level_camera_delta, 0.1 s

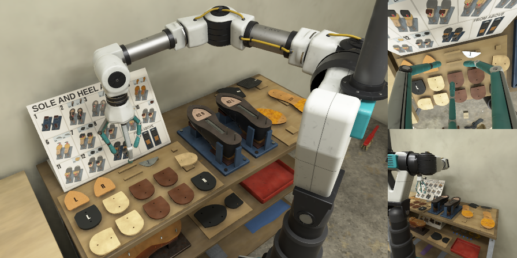R -219 700 761, -1 100 4, 100 2 -10, 67, tips 0 -40 200, 35 20 200, -34 20 199. Base. Camera 823, 0 62 78, 100 0 0

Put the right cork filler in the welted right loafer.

R445513468496490499501t500499500i500500500m500500500 B500500500
